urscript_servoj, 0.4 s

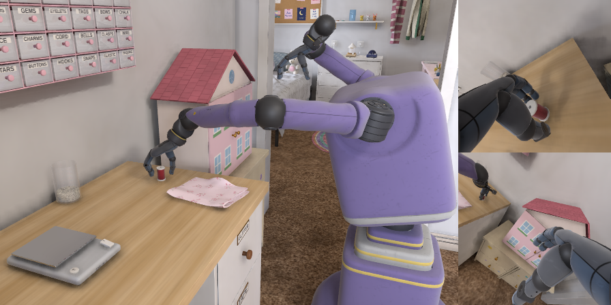R joints 135 8 -65 107 89 -115 97, 414 8 303, 0 0 -100, 100 0 0, 83, tips 17 -11 104, 26 92 107, 7 92 107. L joints -61 141 60 62 76 -54 61, 750 408 31, 0 2 -100, -88 -47 -1, 48, tips 17 -9 106, 26 -72 106, 7 -72 106. Torso joints 170. Camera 109 1411 507, 35 -88 -33, -93 -37 -1
servoj([2.3520, 0.1364, -1.1282, 1.8592, 1.5597, -2.0154, 1.6904]) # right
rq_move(0) # right
set_thumb([0.017, -0.011, 0.104]) # right
set_index([0.026, 0.092, 0.107]) # right
set_middle([0.007, 0.092, 0.107]) # right
servoj([-1.0654, 2.4575, 1.0490, 1.0869, 1.3216, -0.9506, 1.0575]) # left
rq_move(108) # left
set_thumb([0.017, -0.009, 0.106]) # left
set_index([0.026, -0.072, 0.106]) # left
set_middle([0.007, -0.072, 0.106]) # left
set_torso([0.170])

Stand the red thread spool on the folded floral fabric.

rq_move(190) # left
set_thumb([0.017, -0.022, 0.106]) # left
set_index([0.026, -0.057, 0.107]) # left
set_middle([0.007, -0.057, 0.107]) # left
